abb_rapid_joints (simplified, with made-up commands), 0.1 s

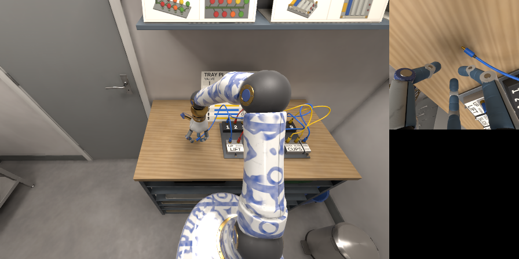R joints 1 34 23 103 -18 46 92, 504 131 88, 0 0 -100, 47 -88 0, 31, tips 0 -36 146, 15 9 146, -15 8 146. Torso joints 597. Base. Head 0 50. Camera 17 151 737, 64 0 -77, 0 -100 0
MoveAbsJ [1.2,34.0,23.0,103.2,-17.6,46.2,92.3], v10, fine, tool0;
g_MoveTo 31.0;
Set_thumb [0.0,-36.0,146.2];
Set_index [14.9,8.6,146.2];
Set_middle [-15.0,8.5,146.3];
Set_torso [597.2];
Set_base [0.0,0.0,0.0];
Set_head [0.0,50.0];

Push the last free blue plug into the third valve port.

MoveAbsJ [5.0,39.7,24.8,96.7,-14.1,48.5,86.7], v300, fine, tool0;
g_MoveTo 30.8;
Set_index [14.9,8.5,146.3];
Set_middle [-14.9,8.3,146.3];
